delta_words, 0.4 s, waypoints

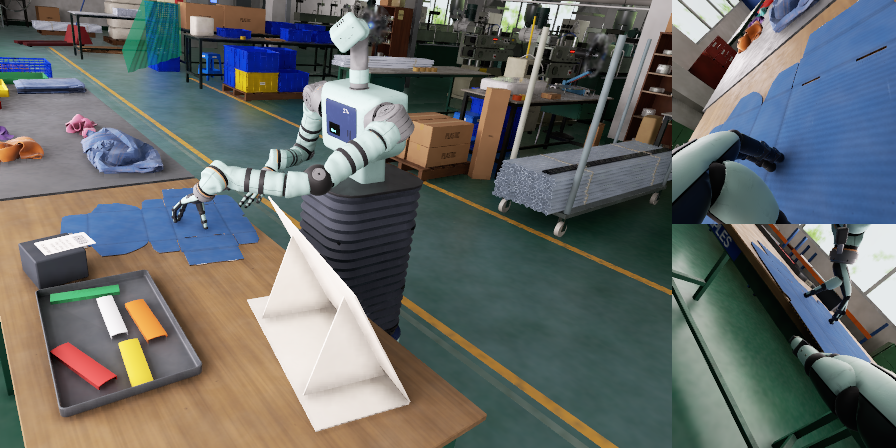R -221 703 1673, -9 98 -15, -52 -17 -83, 23, tips 47 87 63, 23 118 85, 3 129 86. L -382 649 1379, -2 100 1, 94 2 -34, 81, tips 13 10 103, 18 -89 104, 3 -90 105. Base. Camera 1462, 4 40 91, 100 -10 0

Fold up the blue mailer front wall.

R left 13 down 5 near 18 close 1t500500500i500502497m500500500 L down 1 tipaway 0m500500500 B500500500
